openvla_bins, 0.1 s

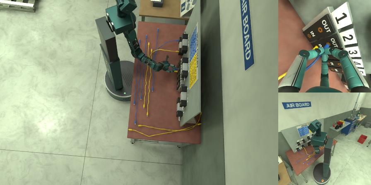R 350 -239 2194, 86 19 48, 22 70 -68, 4, tips 0 -11 152, 7 4 152, -10 6 153. Base. Camera 2122, 3 -30 -95

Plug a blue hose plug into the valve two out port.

129 128 128 128 128 128 12 128 128 128 128 128 128 128 128 128 128 128 128
